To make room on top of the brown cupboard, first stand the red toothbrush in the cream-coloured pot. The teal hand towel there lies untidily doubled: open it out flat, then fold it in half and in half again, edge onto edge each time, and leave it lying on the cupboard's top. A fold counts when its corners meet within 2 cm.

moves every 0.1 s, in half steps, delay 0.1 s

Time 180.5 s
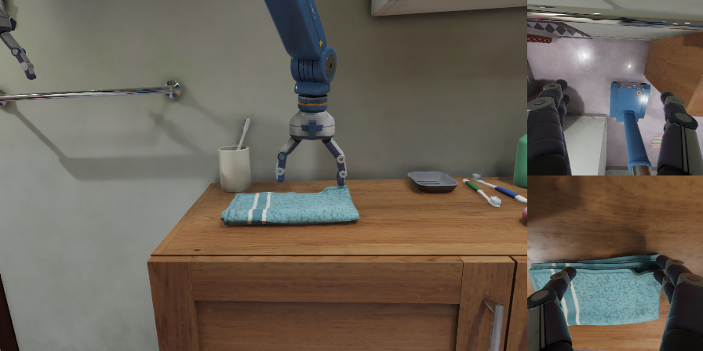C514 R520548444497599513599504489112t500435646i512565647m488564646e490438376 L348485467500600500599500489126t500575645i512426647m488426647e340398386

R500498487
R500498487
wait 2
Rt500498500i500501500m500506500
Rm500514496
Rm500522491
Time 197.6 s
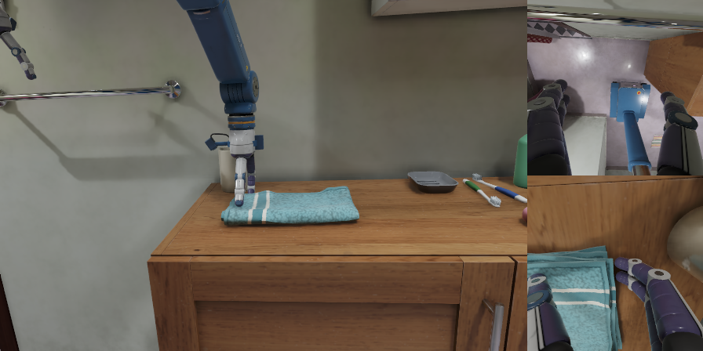C514 R484557449499600495508505600090t500401631i512508647m488508647e467447387 L348486468500600500599500489126t500575645i512426647m488426647e340398386

R494500462
R493498463496500500500
hold
hold
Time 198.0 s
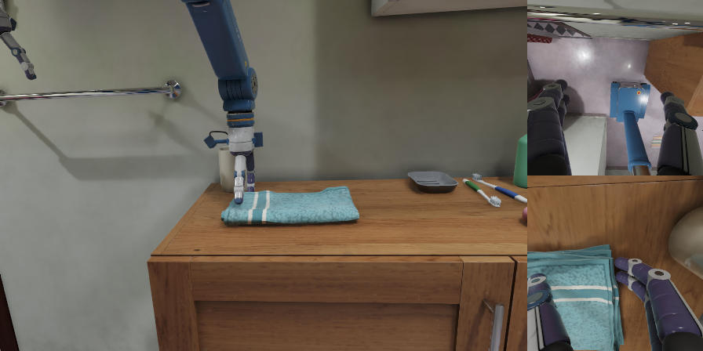C514 R483556448500600495508505600090t500401631i512508647m488508647e467443387 L348486468500600500599500489126t500575645i512426647m488426647e340398386

R496506471
hold
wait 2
R495502473
R496498471497500501500
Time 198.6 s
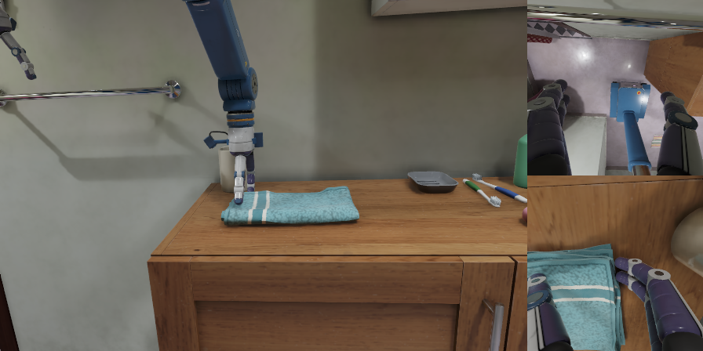C514 R484556448500600495508505600090t500401631i512508647m488508647e467443387 L348486468500600500599500489126t500575645i512426647m488426647e340398386

R495496469
R495496469
R496496471497502501500
R499494475
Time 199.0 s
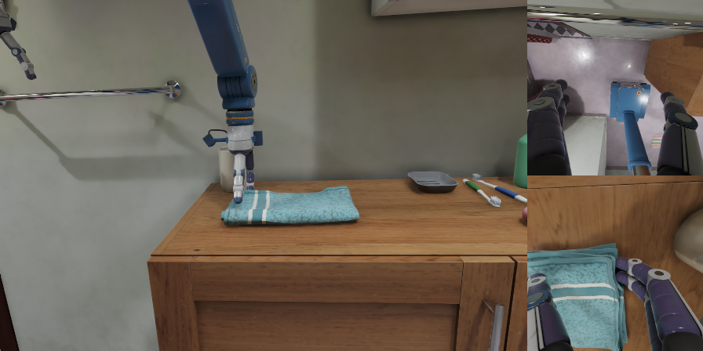C514 R483555446500600495508505600090t500401631i512508647m488508647e468440387 L348486468500600500599500489126t500575645i512426647m488426647e340398386

R498494477498500499500
R497494479
R498494481500500500500
hold
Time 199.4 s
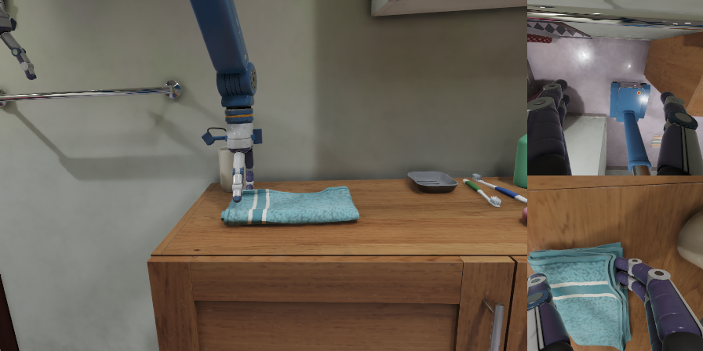C514 R483553444500600495508505600090t500401631i512508647m488508647e468437386 L348486468500600500599500489126t500575645i512426647m488426647e340398386

R501498489
hold
Rt500521514
Rt500520512
Rt500518510
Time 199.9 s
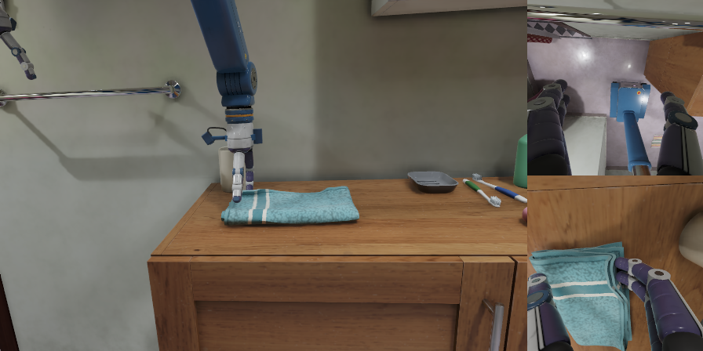C514 R483553443499600495508505600087t500404633i512508647m488508647e469436386 L348486468500600500599500489126t500575645i512426647m488426647e340398386

Rt500512504
Rt500514503
Rt500515502
Rt500511501
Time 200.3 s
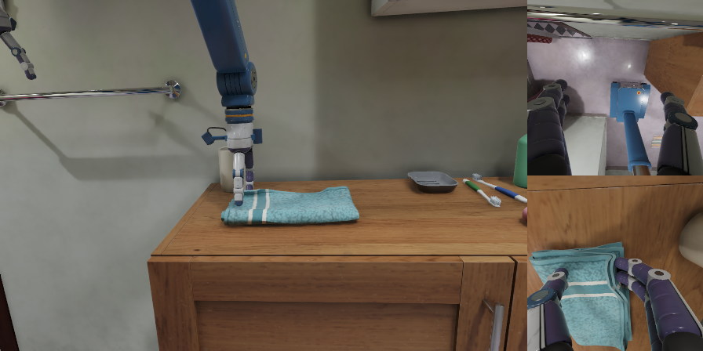C514 R483553443499600495508505600062t500429645i512508647m488508647e469436386 L348486468500600500599500489126t500575645i512426647m488426647e340398386

hold
hold
hold
Rt500523501i500496498m500496498
Rt500533501m500496497
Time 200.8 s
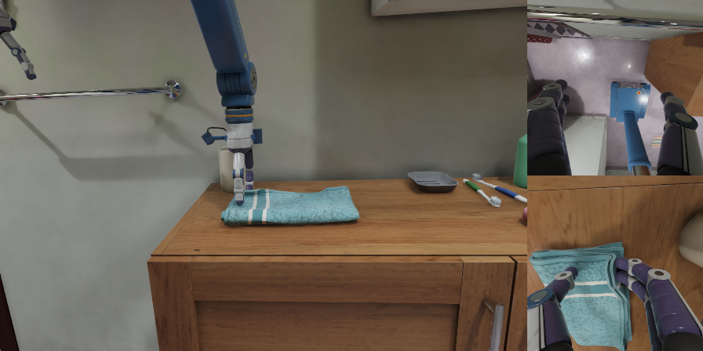C514 R483553443499600495508505600054t500437645i512508647m488508647e469436386 L348486468500600500599500489126t500575645i512426647m488426647e340398386

Rt500534499i500497498
Rt500528497
Rt500524497
Rt500522496
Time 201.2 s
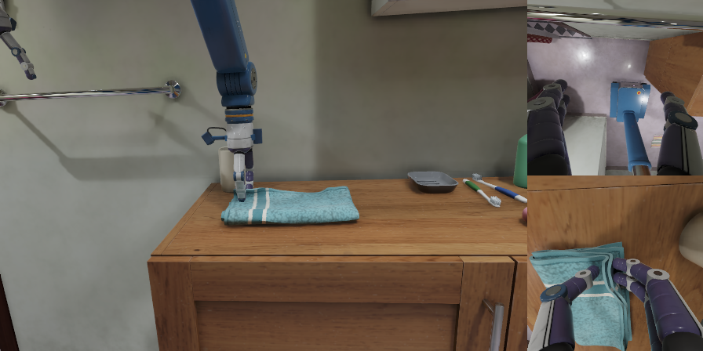C514 R483553443499600495508505600014t500473646i512504644m488504644e469436386 L348486468500600500599500489126t500575645i512426647m488426647e340398386

Rt500520495
Rt500517495
Rt500514495
hold
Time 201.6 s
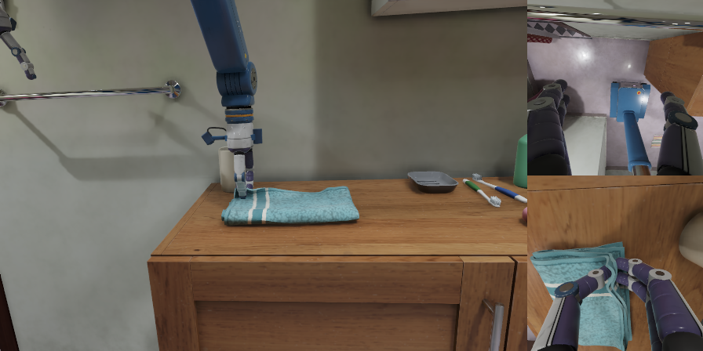C514 R483553443499600495508505600002t500489645i512508646m488507645e469436386 L348486468500600500599500489126t500575645i512426647m488426647e340398386

hold
hold
Rt500503499i500498499m500499500
Rt500514493i500489495m500491496
Rt500525485i500481490m500482491
Rt500529482i500478488m500479489
Ri500479489
Rt500527483
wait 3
R499494493
R497490492
R495488493
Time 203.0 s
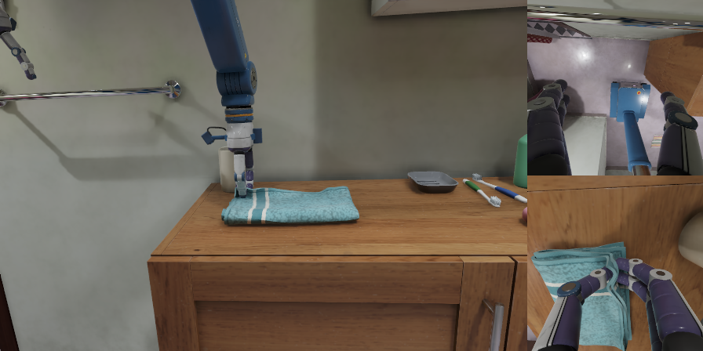C514 R483553443499600495508505600000t500491644i512508645m488507645e468436386 L348486468500600500599500489126t500575645i512426647m488426647e340398386

R492490494
R490492493
R490496493
hold
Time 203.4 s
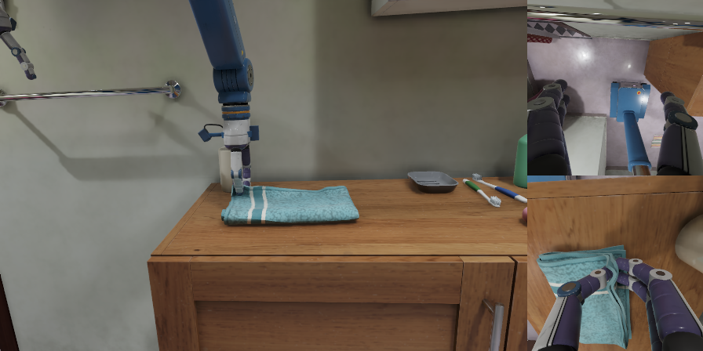C514 R481552443499600495508505600000t500491644i512508645m488507645e468434386 L348486468500600500599500489126t500575645i512426647m488426647e340398386

hold
R501496494
hold
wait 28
R501502494t500526484i500481490m500482491
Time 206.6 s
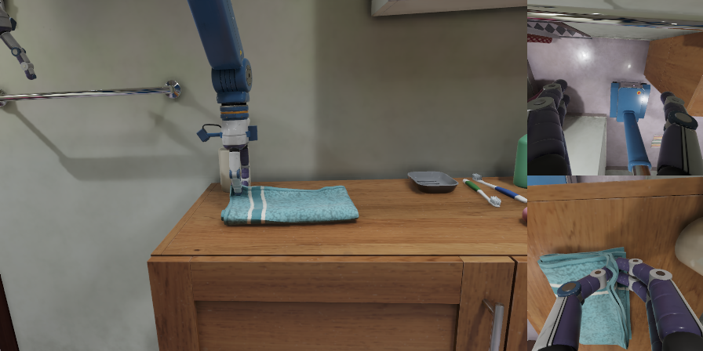C514 R481552443499600495508505600000t500491644i512508645m488507645e467434386 L348486468500600500599500489126t500575645i512426647m488426647e340398386

R500506496t500514491i500491495m500492495
R500506496t500494499i500508500m500509500
R499502497t500483501i500518502m500518502
R502500496t500481502i500519502m500519503
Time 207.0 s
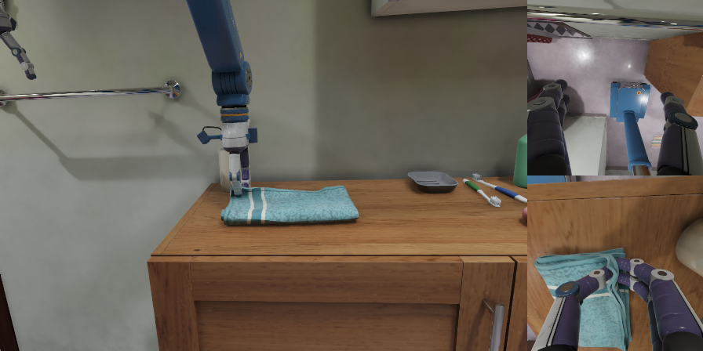C514 R481553444499600495508505600011t500486644i512514645m488514645e467436386 L348486468500600500599500489126t500575645i512426647m488426647e340398386

R500500496498500499500t500484502m500514502
R500500496t500494500i500506500m500505500
Rt500499500i500501500m500501500
R499498493
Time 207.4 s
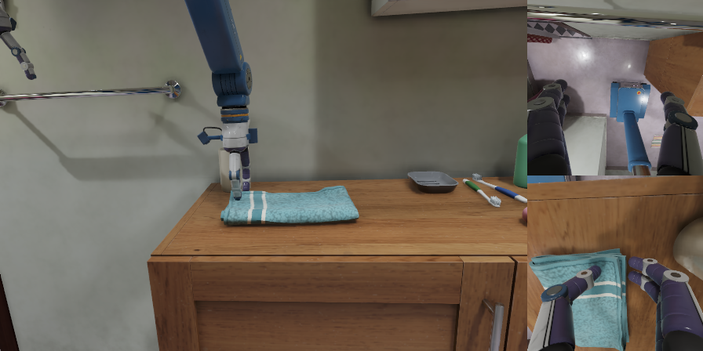C514 R481553445500600494508506600038t500472645i512527647m488526647e466437387 L348486468500600500599500489126t500575645i512426647m488426647e340398386

R500498491
R498496490
R499494488
R499488488
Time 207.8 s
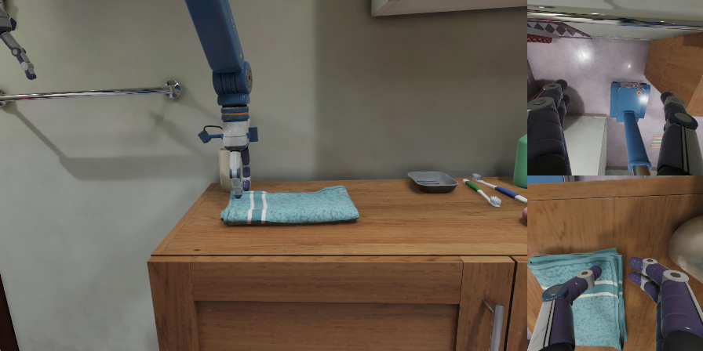C514 R481553447500600495508505600037t500473645i512526647m488526647e466438387 L348486468500600500599500489126t500575645i512426647m488426647e340398386

R499478488
R498462486
R500446482500502500500
R508434470507504499500
